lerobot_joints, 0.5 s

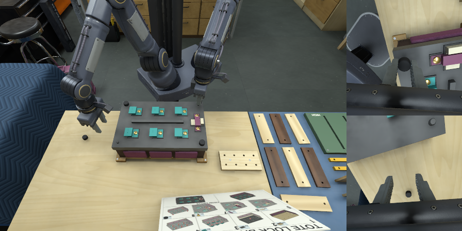R joints 50 4 -18 106 -8 52 -107, 185 -553 154, 1 0 -100, 68 -73 0, 42. L joints -57 44 -5 95 -10 57 99, 324 -129 165, 1 0 -100, 63 -78 0, 23. Torso joints 530. Base. Camera 692 -527 770, -49 33 -81, 57 82 -1
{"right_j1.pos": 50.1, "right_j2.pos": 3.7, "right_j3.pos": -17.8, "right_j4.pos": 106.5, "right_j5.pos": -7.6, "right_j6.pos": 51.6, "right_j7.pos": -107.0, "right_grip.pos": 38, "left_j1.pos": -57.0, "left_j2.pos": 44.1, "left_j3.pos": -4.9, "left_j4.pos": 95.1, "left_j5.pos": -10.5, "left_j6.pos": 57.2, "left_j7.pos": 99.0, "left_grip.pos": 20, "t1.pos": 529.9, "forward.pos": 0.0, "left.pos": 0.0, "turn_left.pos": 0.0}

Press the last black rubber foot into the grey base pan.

{"right_j1.pos": 66.0, "right_j2.pos": 19.0, "right_j3.pos": -21.1, "right_j4.pos": 98.1, "right_j5.pos": 7.8, "right_j6.pos": 44.1, "right_j7.pos": -129.6, "right_grip.pos": 38, "left_j1.pos": -57.0, "left_j2.pos": 44.1, "left_j3.pos": -4.9, "left_j4.pos": 95.1, "left_j5.pos": -10.5, "left_j6.pos": 57.2, "left_j7.pos": 99.0, "left_grip.pos": 0, "t1.pos": 529.9, "forward.pos": 0.0, "left.pos": -0.1, "turn_left.pos": 0.0}
